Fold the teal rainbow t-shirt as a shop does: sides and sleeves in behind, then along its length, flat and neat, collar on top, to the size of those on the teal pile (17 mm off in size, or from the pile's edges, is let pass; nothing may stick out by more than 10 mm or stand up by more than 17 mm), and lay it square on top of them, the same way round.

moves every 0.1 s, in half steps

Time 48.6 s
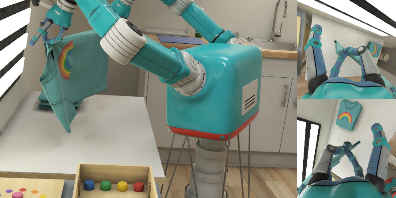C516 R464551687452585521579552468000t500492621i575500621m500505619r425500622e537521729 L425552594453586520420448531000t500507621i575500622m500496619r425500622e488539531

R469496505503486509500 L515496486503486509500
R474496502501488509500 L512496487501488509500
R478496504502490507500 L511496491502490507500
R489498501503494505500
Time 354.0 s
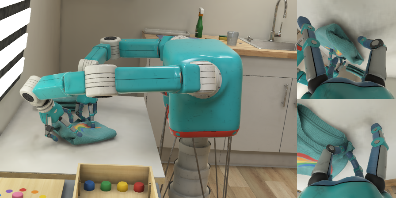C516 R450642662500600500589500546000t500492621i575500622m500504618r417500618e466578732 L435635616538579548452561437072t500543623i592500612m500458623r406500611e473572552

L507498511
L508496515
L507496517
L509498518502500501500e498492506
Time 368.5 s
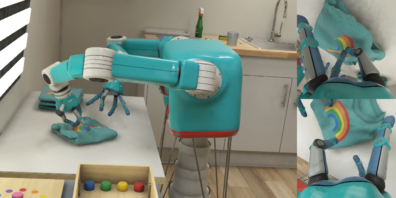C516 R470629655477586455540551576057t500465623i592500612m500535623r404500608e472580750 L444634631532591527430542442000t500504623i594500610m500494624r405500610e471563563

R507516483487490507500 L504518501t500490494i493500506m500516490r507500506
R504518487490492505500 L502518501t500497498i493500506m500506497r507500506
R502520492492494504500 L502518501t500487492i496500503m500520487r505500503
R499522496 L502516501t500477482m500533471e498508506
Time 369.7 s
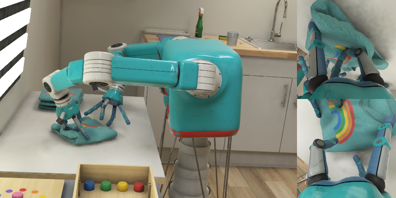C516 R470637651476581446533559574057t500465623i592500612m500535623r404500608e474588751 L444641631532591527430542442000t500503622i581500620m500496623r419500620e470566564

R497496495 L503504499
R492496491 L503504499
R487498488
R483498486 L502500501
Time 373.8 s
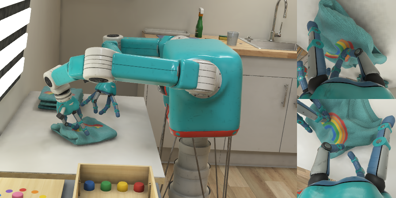C516 R463629651477592467555540574015t500485620i592500612m500513620r406500610e467576740 L444637631531592525429539442000t500502622i583500619m500496623r417500619e471562564

R489496495513516492500t500502502m500499502 L500484492496500505500
R489496495513514492500t500504500i503500497m500496500 L500488487496500505500
R489498496511514491500t500505500m500496500 L501492477494500506500
R489502495511514491500t500505500m500495500 L503494470494500506500
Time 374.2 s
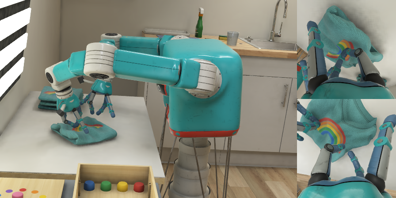C516 R460629650482596480567527569013t500487623i593500611m500513623r403500608e465574733 L444634627526594522427534441000t500502622i583500619m500496623r417500619e472559561

R490508493509512490500t500505500m500495500 L504494466494500506500
R490512491509512492500t500505500m500495500 L505494464496500507500t500479483i499500501m500532471r501500501
R492514493509512492500t500505500m500495500 L505496470496500507500t500485488i497500502m500524480r503500502
R495516496509510492500t500505500m500495500 L505498476494500505500t500492493i496500502m500515489r504500502
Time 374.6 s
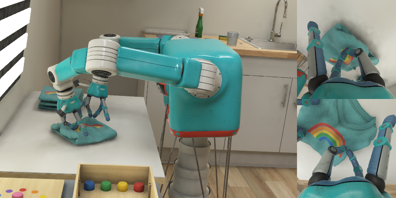C516 R458631649486598488574518565003t500492623i593500611m500508623r404500608e464575727 L444633621522596519426529440000t500503622i582500619m500496623r418500619e474555556

R498520499t500504499m500495498 L505502483497500503500t500498497m500505496
R500522500501502498500t500511493i502500499m500484490r502500502 L505508489t500494496i503500498m500509494r497500498
R504526501t500520485i499500500m500471477r504500504 L506518494t500483488m500524480
R505526504t500515490i494500505m500478485r507500505 L503526497t500474478i503500498m500535464r497500498
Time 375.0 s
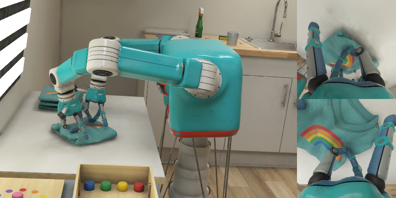C516 R457637649489599491577514563000t500497622i593500611m500505623r405500610e465578726 L445636617520597517425526439000t500504621i581500620m500496622r418500620e474556554

R507524504t500522483i495500504m500469473r506500505 L503528497t500474478m500536463
R506520502t500527477i495500504m500463462r505500504 L503522497i499500500r501500500
R506512502i496500503r506500504 L504512499i498500501r502500501
Rt500526477i497500502 Lt500475479i497500501r503500502
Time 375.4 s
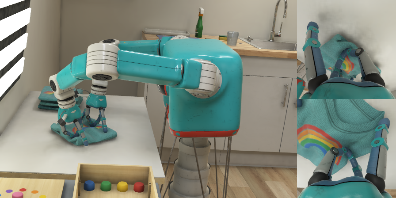C516 R458642650489599491577514563000t500498622i586500617m500504622r412500616e465581726 L446641617520597517425526439000t500502621i581500619m500496622r418500619e474558554

L502500501498500499500t500474479i496500502m500537463r504500502
Rr505500503 Lr503500501
Ri499500501r506500503 Li497500501
Ri498500501 Lm500538462r503500501
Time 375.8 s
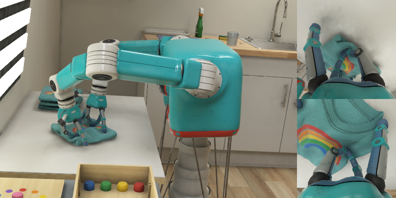C516 R458642650489599491577514563000t500498622i585500618m500504622r417500618e465581726 L445641617520597516425526439000t500501621i578500621m500495623r421500620e473558555

Ri499500501r504500502 Lr504500502
Rr504500502 Lm500538461
Ri502500498 Lt500475478
hold
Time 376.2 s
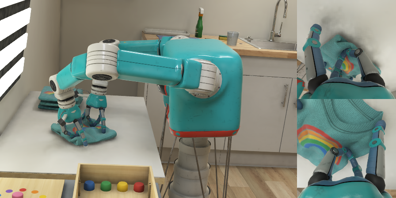C516 R458642650489599491577514563000t500498622i582500619m500504622r423500621e465581726 L445641617520597516425526439000t500501621i576500621m500495623r423500621e473558555

hold
hold
hold
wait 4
R502488501 L502490501
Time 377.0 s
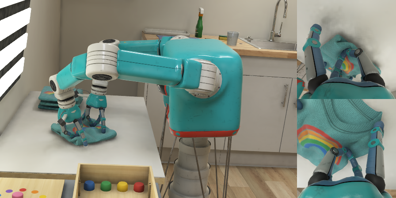C516 R459642650489599491577514563000t500498622i580500620m500504622r423500622e465581726 L445641617520597516425526439000t500501621i576500621m500495623r423500621e473558555

R502476501 L502480501
R500468500 L504476501
R501468498r501500500 L502474501
R501474498499500502500 L500474500
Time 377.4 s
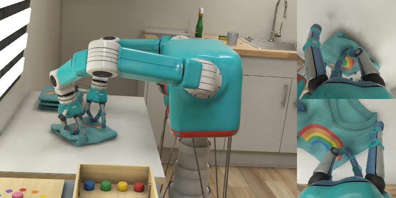C516 R458636650489599491577514563000t500498622i580500620m500504622r425500622e465578727 L446636617520597516425526439000t500501621i576500621m500495623r424500622e474556554

R499480497 L501478498
R493486489497500503500 L508484494503500499500
R487490481494500506500 L514488490503500497500
R481492473496500507500 L519492485503500497500
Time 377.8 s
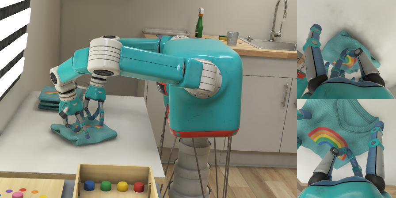C516 R456633647486598488576519562000t500498622i580500620m500504622r425500622e464576726 L447633615522596518426528439000t500501621i576500621m500495623r424500622e475554552

R478494470496500507500t500521483i501500499m500469472r505500502 L521494481503500497500
R481496475494500506500t500515488i499500500m500476481r506500502 L516498484503500497500
R484496483494500506500t500508493i499500501m500485489r506500502 L509502492503500497500t500478480i497500501m500535465r503500501
R491504489t500501498m500495497r506500502 L505508497t500483486i494500502m500529475r506500502
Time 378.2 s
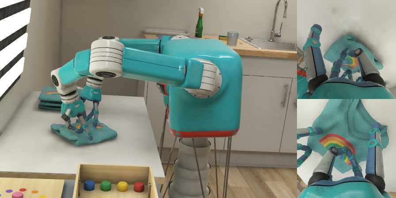C516 R451633642481597485575524561000t500496622i577500622m500504622r431500624e464576722 L450634613524595520426531440000t500501621i574500622m500495623r426500622e477555548

R496514492t500500499i506500496m500499498r497500499 L503516497t500490492i494500502m500521485r506500502
R499524497t500500499i509500495m500499499r490500496 L501522498t500497497i494500502m500511493r506500502
R498530499i508500495r487500495 L500524500t500495496i498500501m500512492r502500501
R500530500i504500497r489500495 L503524499t500483487i506500498m500526478r494500498
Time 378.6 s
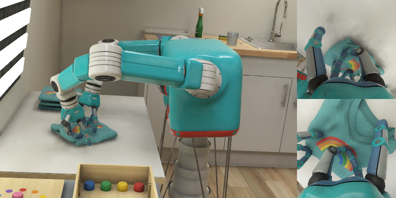C516 R451639641482597485575524561000t500494622i585500617m500505622r421500620e464580721 L450639612524595520426531440000t500504621i569500624m500496622r431500624e476557548

R501524498t500512492i503500497m500483488r491500496 L503520499t500473477i508500498m500536462r492500497
R502514501t500522483i501500499m500470473r496500498 L502512501t500474478i506500498r494500498
R502502501t500526479i496500502m500466465r501500501 L502502501i502500499m500536463r498500499
R501484503i494500503r501500500 L501488498
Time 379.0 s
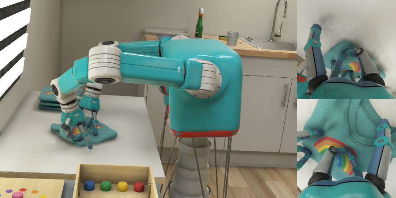C516 R451642641481597485575524561000t500497620i585500617m500504621r416500618e465582721 L450641612524595520426531440000t500502621i576500622m500496622r425500622e476559548

R501470503i494500503r502500501 L501478498t500475479
R503462503t500525479i495500503m500465465r502500501 L500472500t500475479m500537462
R505458504t500524480m500465466r503500502 L499468502e504478501
R506458506500502500500t500518487i502500499m500472477r498500499 L499468504
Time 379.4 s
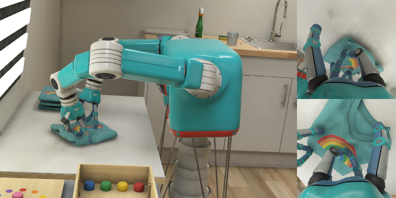C516 R451634642481597485575524561000t500498620i579500620m500505622r419500620e464578722 L450635612524595520426531440000t500500620i576500622m500495623r425500622e477556548

R505460510503506499500t500503498i511500493m500490493r491500494 L499468504t500477480
R507460513503508497500t500490502i516500489m500506500r487500491 L495468503497502501500t500484487i505500498m500531473r494500497
R510460516501508496500t500492502m500506501r488500491 L491468503497504501500t500498498i512500494m500513491r486500492
R512462523501508496500t500488502i509500493m500512502 L485470508499506502500t500513503i515500491m500493500
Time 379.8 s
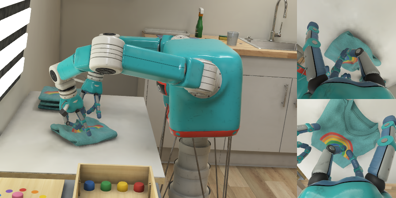C516 R453626645483598487579522557006t500490622i593500611m500509622r406500611e464573724 L448629613523595518425530441000t500503621i584500618m500495623r416500618e477552549

R513462525503510497500t500494501i504500497m500507502 L481470509t500508502i512500492m500495500r486500491
R516466528504510495500t500490500m500511500 L478474510499504502500t500513502i508500493m500487501r490500492
R518470531504510495500t500497500m500504500r499500499 L476476511497504501500t500505501i507500494m500494501
R517476533503510497500t500491500m500509500 L473478513497504501500t500510500m500489500
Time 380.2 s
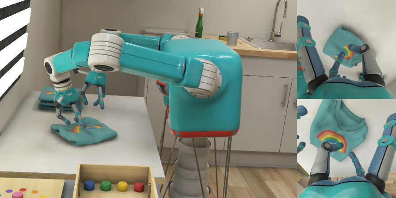C516 R455620651485598490584518552023t500481623i596500609m500518623r404500609e464569728 L443625615523596517423529443015t500515623i593500611m500486623r406500611e476551553

R519478533503508497500t500496500m500504500 L473480513499504502500t500503500m500496500r497500497
R517482533501508496500t500492500m500509500 L474484511t500508500m500491500r497500497
R516486530501506496500t500497500m500504500 L474488511500504500500t500504500m500496500
R516492530503506497500t500494500m500507500 L476492511t500507500m500493500
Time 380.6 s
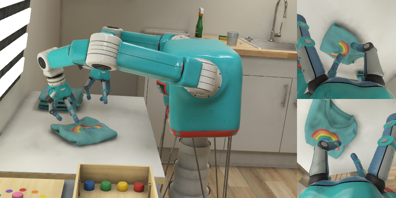C516 R459616659487599493587515547038t500474623i596500609m500526623r405500610e466567734 L436621618523596516421528446031t500523623i596500608m500478623r408500612e474552558

R513494525 L481494509499502502500
R508496513501502498500 L492494506
Lr495500495
hold
Lr497500497
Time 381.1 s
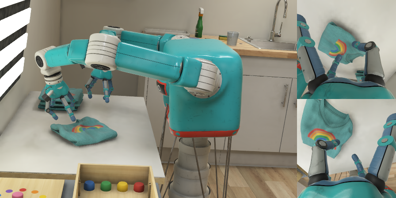C516 R461616661488599494588514545046t500470623i596500609m500530623r405500610e466566737 L434621619523596516420527446039t500527623i596500608m500474623r407500611e473552561

R503498499 L501498498m500499500r497500497
R504502493499498504500t500505498i499500501m500493498r499500499 L501498496503498497500
R506506487498496506500t500503500i501500500m500497500 L499498496504498495500t500501500m500498500
R507508483496496505500 L500500494504496493500
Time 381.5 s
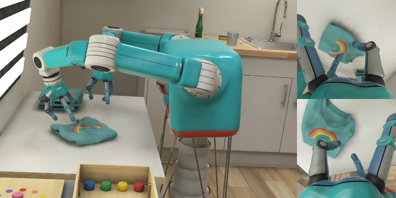C516 R461617659486599492587516547040t500473623i597500608m500526622r405500610e466567736 L434621618525595518422531446041t500527623i596500608m500473623r408500612e473553561

R508510480496496507500t500507498i499500501m500490497r500500499 L500502494507496492500t500503500m500498500
R507514477496494507500t500502500i500500499m500498500r498500498 L500504492509496490500t500502500
R508516475495492509500t500503501i501500499m500497501r498500498 L502506492510494488500t500503500m500497500
R508518475495492509500t500502502m500499502 L504508495510494488500m500498500
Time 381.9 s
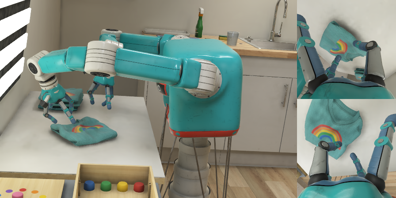C516 R462620655481598488584522550033t500476623i595500610m500523622r407500611e465569733 L434622617531592524426539445045t500530623i596500608m500471623r408500612e472557559

R510520474495492509500t500507501m500494501 L502510494510494488500t500503500m500497500
R508522473493492510500t500505499m500496499 L504514495511494487500
R508524473493492510500t500512495i499500500m500484493r499500499 L503516497511494487500t500502500m500497500
R508526473493492510500t500505500i501500499m500494500r497500497 L505518497511494487500
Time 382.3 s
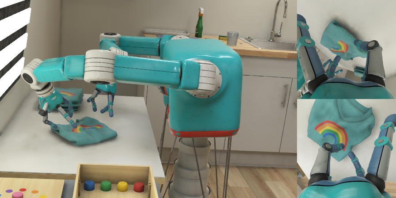C516 R464626649475595483579530553018t500484622i594500610m500516621r407500611e465573729 L434626616538586533433551445051t500533623i596500608m500468623r408500612e472563558

R508526473493492510500i502500498m500499502 L505518497510494488500t500502500m500498500
R506526475495492509500t500500502m500501503 L505518497507494490500
R506524475495492509500t500504501m500497501r497500497 L504518499507496492500
R505526476495494509500t500505500m500495500 L506520502504498495500
